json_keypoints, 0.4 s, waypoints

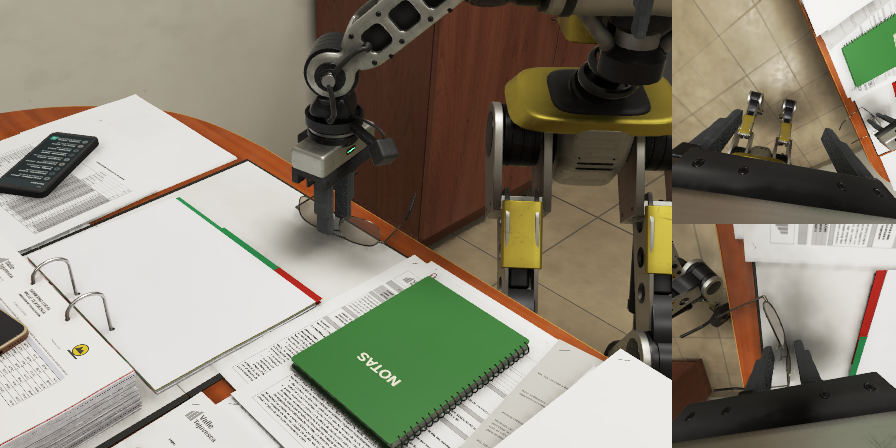R 305 -418 779, -1 0 -100, 85 -52 -1, 29. L 339 -40 1054, 0 0 -100, 0 -100 0, 110. Camera 1124 -361 1337, -82 -5 -57, -7 100 0
{"right": {"points": [306.2, -417.4, 898.7, 284.3, -404.9, 778.9, 326.2, -430.3, 778.6]}, "left": {"points": [339.2, -40.3, 1174.3, 339.2, -105.4, 1054.3, 339.1, 24.6, 1054.2]}}

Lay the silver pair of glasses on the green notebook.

{"right": {"points": [305.7, -417.0, 889.8, 284.2, -404.7, 769.9, 326.1, -430.2, 769.7]}, "left": {"points": [339.1, -40.3, 1174.3, 339.1, -105.3, 1054.4, 339.0, 24.7, 1054.3]}}
